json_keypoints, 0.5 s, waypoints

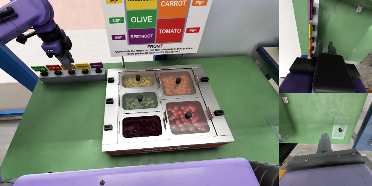R 266 -557 967, 0 -1 -100, 21 -98 1, 0. L 526 258 973, 1 0 -100, -100 0 -1, 21. Base. Head -4 58. Camera 118 -6 1360, 53 -4 -85, -7 -100 0
{"right": {"points": [265.5, -556.7, 1087.4, 263.4, -547.6, 967.3, 267.6, -567.2, 967.4]}, "left": {"points": [525.3, 257.6, 1092.6, 505.6, 257.6, 972.5, 546.8, 257.5, 972.8]}, "base": [0.0, 0.0, 0.000], "head": [-0.071, 1.012]}

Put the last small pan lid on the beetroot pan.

{"right": {"points": [252.3, -591.0, 1056.5, 249.8, -571.5, 936.3, 254.6, -612.3, 936.6]}, "left": {"points": [525.7, 258.0, 1092.3, 506.0, 258.0, 972.2, 547.1, 257.9, 972.5]}, "head": [-0.071, 1.010]}
